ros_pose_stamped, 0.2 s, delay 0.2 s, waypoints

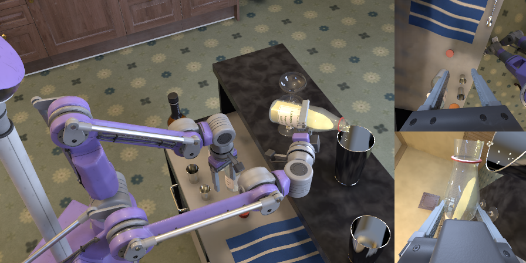R 422 548 441, -19 98 -8, 22 -3 -97, 67. L 220 406 204, 0 0 -100, -42 -91 0, 54. Camera 623 -347 1357, -37 58 -73, 89 44 -10
right_pose: {position: {x: 0.4219, y: 0.5475, z: 0.4406}, orientation: {x: -0.719, y: -0.146, z: -0.008, w: 0.680}}
right_gripper: {position: 0.0672}
left_pose: {position: {x: 0.2203, y: 0.4063, z: 0.2044}, orientation: {x: 0.977, y: -0.214, z: 0.001, w: 0.002}}
left_gripper: {position: 0.0542}

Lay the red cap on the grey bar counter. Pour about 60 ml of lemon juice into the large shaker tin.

right_pose: {position: {x: 0.4201, y: 0.5482, z: 0.4365}, orientation: {x: -0.724, y: -0.172, z: -0.034, w: 0.667}}
right_gripper: {position: 0.0573}
left_pose: {position: {x: 0.2201, y: 0.4061, z: 0.2046}, orientation: {x: 0.977, y: -0.214, z: 0.002, w: 0.004}}
